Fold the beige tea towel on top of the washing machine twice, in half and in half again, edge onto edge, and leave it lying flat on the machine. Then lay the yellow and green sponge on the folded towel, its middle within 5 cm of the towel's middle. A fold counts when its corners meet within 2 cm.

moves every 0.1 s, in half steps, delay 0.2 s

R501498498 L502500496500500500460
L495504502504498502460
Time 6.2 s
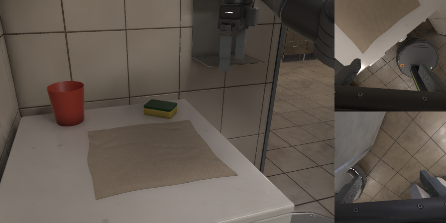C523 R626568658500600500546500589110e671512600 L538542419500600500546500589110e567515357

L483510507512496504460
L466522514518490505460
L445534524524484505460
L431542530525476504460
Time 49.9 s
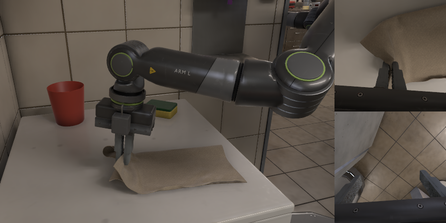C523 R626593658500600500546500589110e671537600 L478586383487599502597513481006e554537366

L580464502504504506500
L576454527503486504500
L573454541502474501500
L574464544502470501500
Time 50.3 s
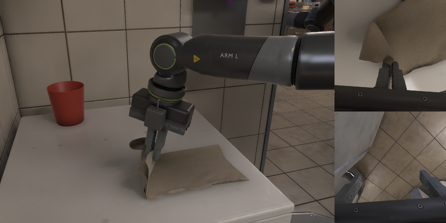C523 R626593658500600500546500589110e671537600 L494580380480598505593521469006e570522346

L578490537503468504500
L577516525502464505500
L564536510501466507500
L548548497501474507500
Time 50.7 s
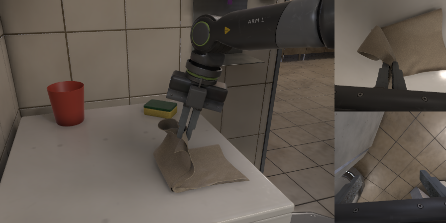C523 R626593658500600500546500589110e671537600 L511575390477597501597523491006e574505340

L530540493502482505500
L519524494501488503500
hold
hold
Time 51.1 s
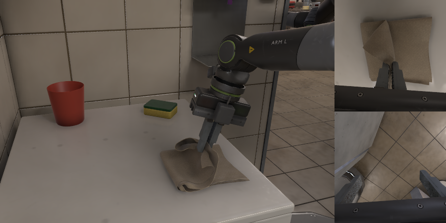C523 R626593658500600500546500589110e671537600 L520584390472596497596528509006e581512338

hold
hold
hold
hold
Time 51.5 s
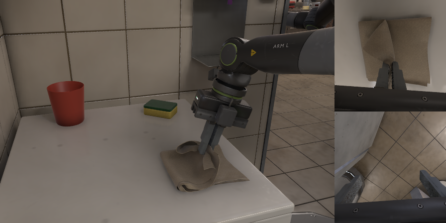C523 R626593658500600500546500589110e671537600 L520585390472596497595528510006e582514338

hold
L503500499
hold
hold
hold
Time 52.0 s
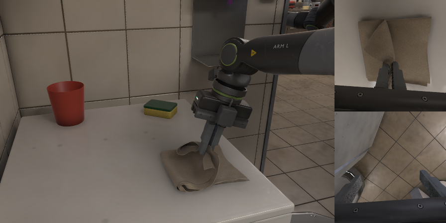C523 R626593658500600500546500589110e671537600 L521585390472596497596528510006e582514338

hold
hold
L502492492499508506500
L504486488498518513500
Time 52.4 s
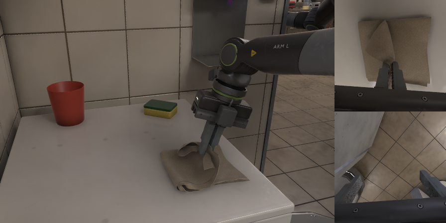C523 R626593658500600500546500589110e671537600 L521585390472596497596528510006e582514338

L507486490499524511500
L510490494501528507500
L512490495502530505500
L510490494500528504500
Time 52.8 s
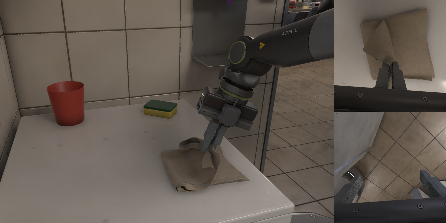C523 R626593658500600500546500589110e671537600 L521583388465594501594535496006e582501336

L521502497
L535520502502496496500
L535524502502486496500
L522518500500482496500
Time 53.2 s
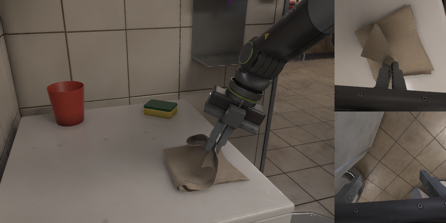C523 R626593658500600500546500589110e671537600 L524582388464593506591537482006e575482340

L509510500499484497500
L504502502
hold
hold
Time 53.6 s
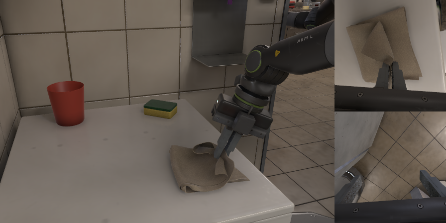C523 R626593658500600500546500589110e671537600 L529587389466594502594534493006e585501335

hold
hold
hold
L503498495
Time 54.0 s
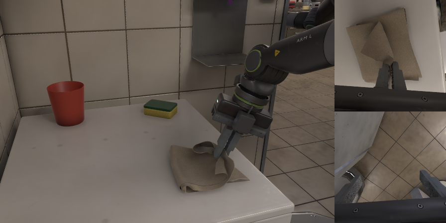C523 R626593658500600500546500589110e671537600 L529587389466594502594534493006e585501335

L501498494
hold
hold
hold
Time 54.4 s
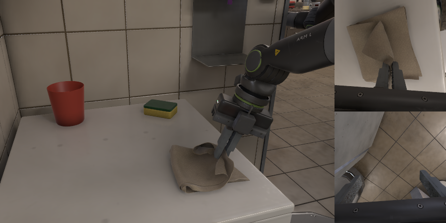C523 R626593658500600500546500589110e671537600 L529587388466594502594534493006e585499335

L504500500500496504500
L507502504500490509500
L511502510501484516500
L512504513500478522500
L512510513499476524500
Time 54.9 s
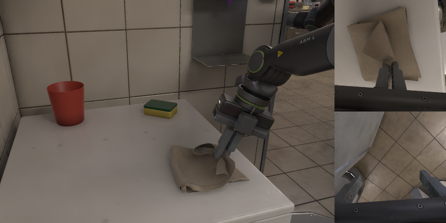C523 R626593658500600500546500589110e671537600 L529587389463593501593537497006e587503335

L513514511497476523500
L513516511495478522497
L511516510497480519500
L508514506498484513500
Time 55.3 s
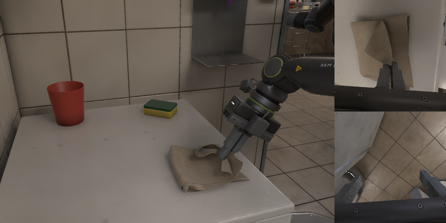C523 R626593658500600500546500589110e671537600 L531589392448585492584553512003e602528338

L506510501496490507507
L503504499498496504507
hold
L501500498
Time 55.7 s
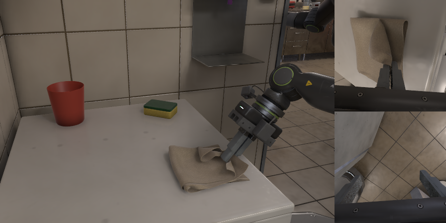C523 R626593658500600500546500589110e671537600 L533592393441579483576561520003e615548348

hold
hold
hold
hold
hold
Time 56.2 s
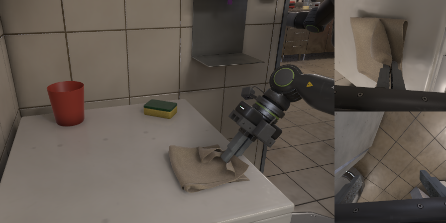C523 R626593658500600500546500589110e671537600 L533592394441579483576562520003e615548349

L501500498
L500502500
hold
L499500497
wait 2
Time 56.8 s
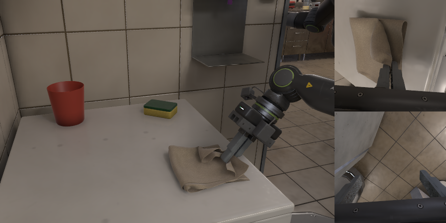C523 R626593658500600500546500589110e671537600 L533593394441579483576562520003e616549349

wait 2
L499496497500500500522
L495494497
L491492496
L491492496501500498500
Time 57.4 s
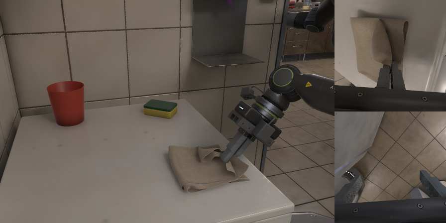C523 R626593658500600500546500589110e671537600 L533592393441579483576562520003e615548349

L497496496504500493500
L505500498504500487500
L513504502506500474500
L517504502509500464500
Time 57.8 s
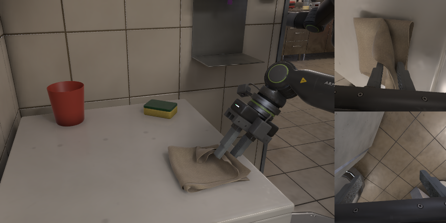C523 R626593658500600500546500589110e671537600 L531591393444581485578558521025e610545346

L521504504510500462500
L525506504511500461500
L534506508512500463500
L542502510509498469500
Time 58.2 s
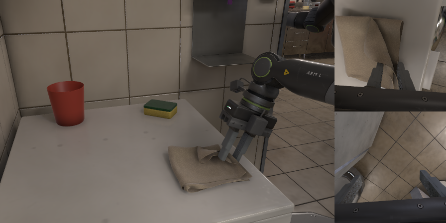C523 R626593658500600500546500589110e671537600 L535592394467594490591535524025e599536342

L539486511507496477500
L526468511505494485500
L504458509504492488500
L486456506503490490500
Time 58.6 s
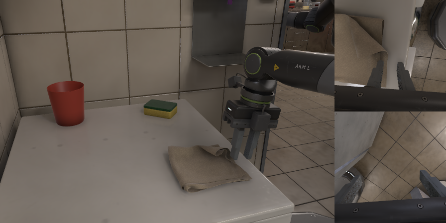C523 R626593658500600500546500589110e671537600 L543591397487599496595513528025e592528340

L470458505504488493500
L462464504503488495500
L459474502503488495500
L454482502503488495500
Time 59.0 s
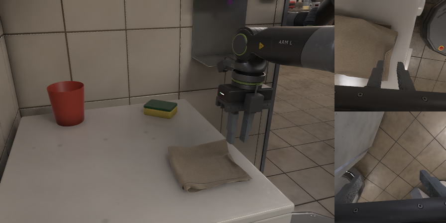C523 R626593658500600500546500589110e671537600 L539581399494600497593507536025e582517339

L454490502503488495500
L458496504503490495500
L470498503502492496500
L484500501
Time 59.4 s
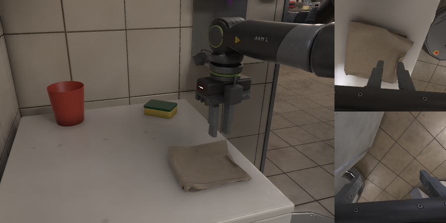C523 R626593658500600500546500589110e671537600 L530578399498600499590502543025e576520342

L495500497500498500500
hold
hold
hold
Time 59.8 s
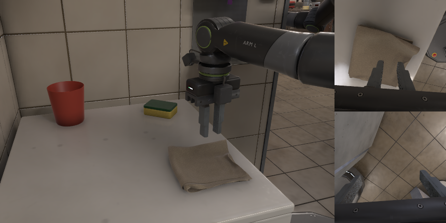C523 R626593658500600500546500589110e671537600 L525578400501600500588500547025e573525345

hold
L503498499
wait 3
L500500500500502500540
L498502504500504500540
L495506511500510500540
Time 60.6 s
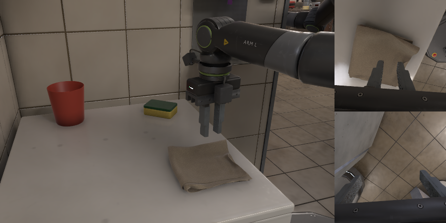C523 R626593658500600500546500589110e671537600 L525578400500600500588500547025e573525345

L492508516500516500540
L490510520502518501540
L490512520501520503540
L490514515499518502540
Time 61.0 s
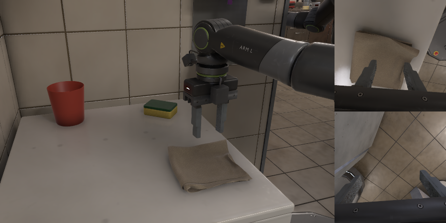C523 R626593658500600500546500589110e671537600 L524579402501600500591500542051e572531349

L491516513500516500532
L495520511500510500500
L499524506500506500500
L501528503
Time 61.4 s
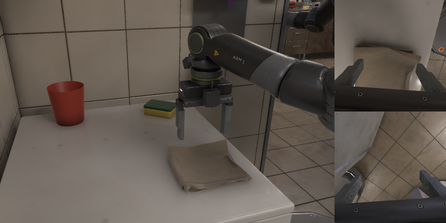C523 R626593658500600500546500589110e671537600 L521583406500600500596500527107e571541355

L501530498
L502532496
L501530498
L501522498
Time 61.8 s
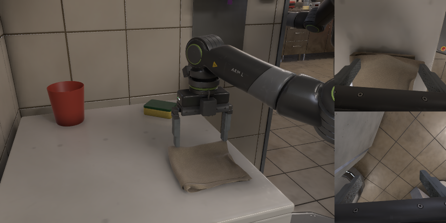C523 R626593658500600500546500589110e671537600 L520589407500600500597500524110e573547359

L501516498
L501508498
hold
hold
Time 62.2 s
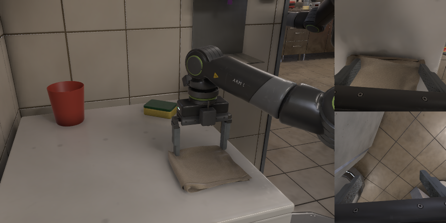C523 R626593658500600500546500589110e671537600 L520594407500600500597500524110e576551361

hold
L503486499504500502500
L502468501507500504500
L496444509511496505500
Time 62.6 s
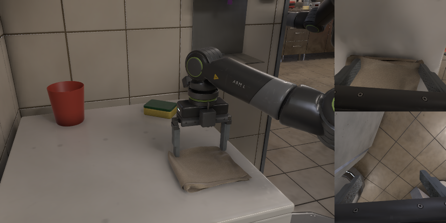C523 R626593658500600500546500589110e671537600 L520594408500600500597500525110e576551361

L489428526514486507500
L478446563521472513500
L466474595523458516500
L461488608523446516500
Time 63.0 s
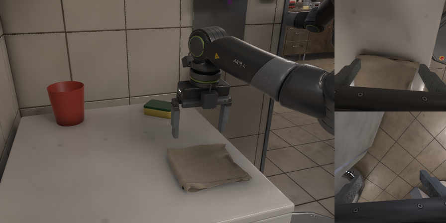C523 R626593658500600500546500589110e671537600 L518582412494599509595503532110e572541355

L460490610524442514500
L463492609525442513500
L462492606523442512500
L463494605518448509500
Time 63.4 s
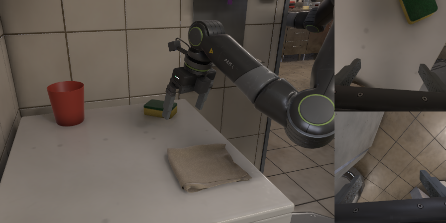C523 R626593658500600500546500589110e671537600 L509579436476595521573503568110e568557373

L464496598513458506500
L469502585504470504500
L475504568497484501500
L485504544496494500500
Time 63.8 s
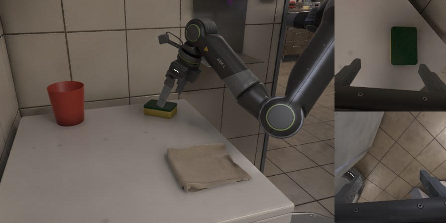C523 R626593658500600500546500589110e671537600 L501578460463591521543497590110e566570405

L491504522496498500500
L496502507
L500498500498500499500
L501498498
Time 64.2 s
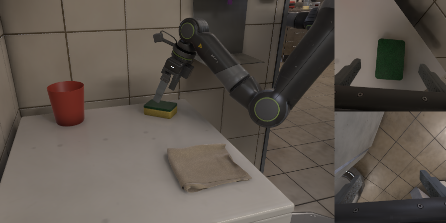C523 R626593658500600500546500589110e671537600 L498579469462591516539500592110e566571423

hold
L501502498502500501497
L498512499508502506500
L496524500515502510500
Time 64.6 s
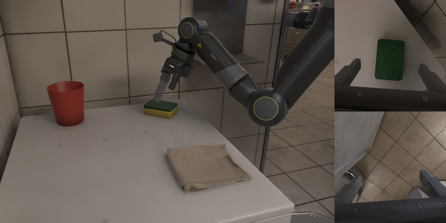C523 R626593658500600500546500589110e671537600 L498579469463592515538501592110e565571424

L493538501510502503500
L491550504501502489497
L490548506490500479500
L493536505482498478497
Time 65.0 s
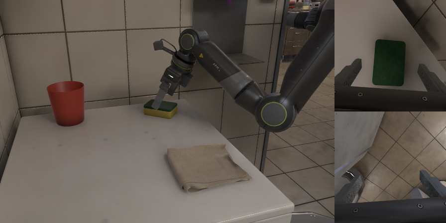C523 R626593658500600500546500589110e671537600 L496586470461590521540495592104e569573420

L496522503484498483500
L500510500490500488497
L502504496494500495500
L500500496498500499497
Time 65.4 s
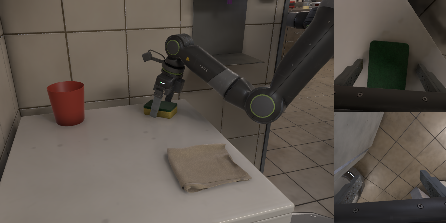C523 R626593658500600500546500589110e671537600 L494594472475596511539499592098e565570427

hold
L501498498500500500497
hold
L501498498500500500497
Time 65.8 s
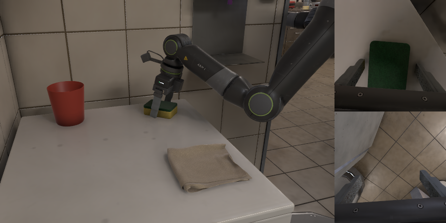C523 R626593658500600500546500589110e671537600 L494594471476597510539500592092e563570428

hold
L502500496502500501497
hold
L501498498500500500497
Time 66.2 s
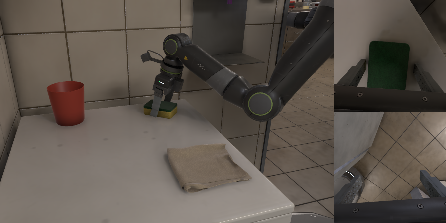C523 R626593658500600500546500589110e671537600 L495594471476597509539501592086e563570428

L501498498
L501500498500500500497
hold
L501498498500500500497
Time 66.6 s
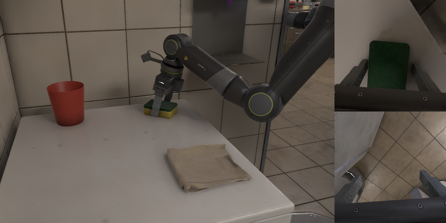C523 R626593658500600500546500589110e671537600 L495594471476597509539501592080e564570428

hold
L501498498500500500497
hold
L502500496500500500497
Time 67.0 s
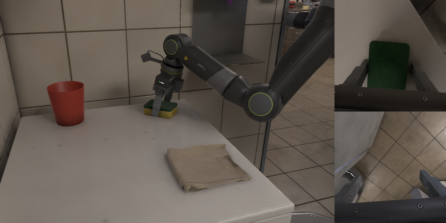C523 R626593658500600500546500589110e671537600 L495594471476597509539501592074e564570428

hold
L501498498502500501497
L499498497
L500500496500500500497
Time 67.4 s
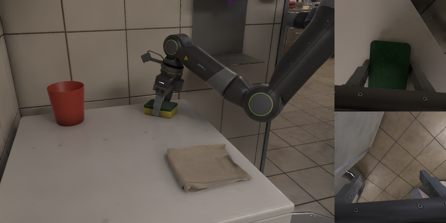C523 R626593658500600500546500589110e671537600 L495594471476597509539501592068e564570428

hold
L501498498500500500497
hold
L501498498500500500497
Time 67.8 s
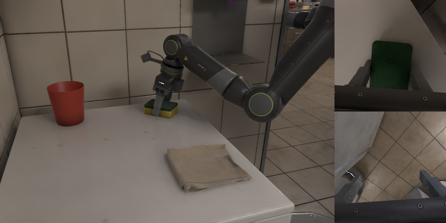C523 R626593658500600500546500589110e671537600 L495594471476597509539501592062e564570428

hold
L501500498500500500497
hold
L501498498500500500497
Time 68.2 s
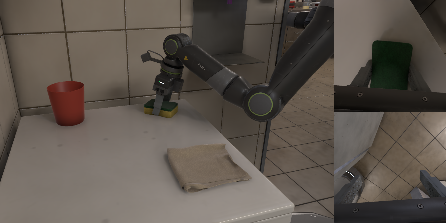C523 R626593658500600500546500589110e671537600 L494594471476597509539501592058e563570428

hold
L502500496502500501497
L502500496
L502500496501500498497
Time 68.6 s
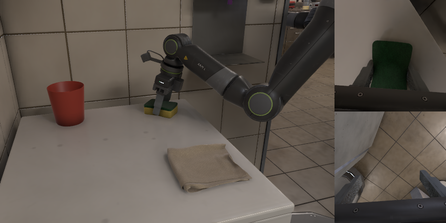C523 R626593658500600500546500589110e671537600 L494594471476597509539501592054e563570428

hold
L499498497500500500497
hold
L501500498500500500497
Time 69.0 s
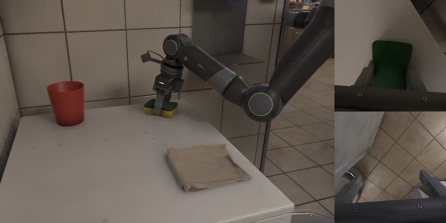C523 R626593658500600500546500589110e671537600 L495594471476597510539500592051e563570428

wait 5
L499500497
hold
hold
hold
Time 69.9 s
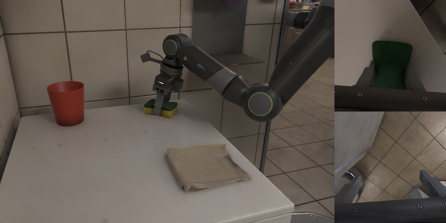C523 R626593658500600500546500589110e671537600 L494594471476597510539500592049e563569428

L503488495
L503474490501500503500
L504472488
L504484491
L502496496502500501500
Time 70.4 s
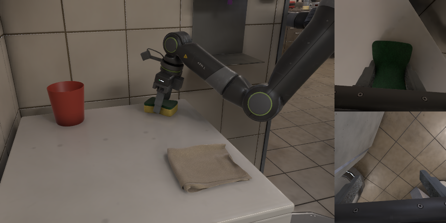C523 R626593658500600500546500589110e671537600 L495592471476597510539500592049e563569427

L501500498
hold
L502498496500500500490
L504490488501500503490
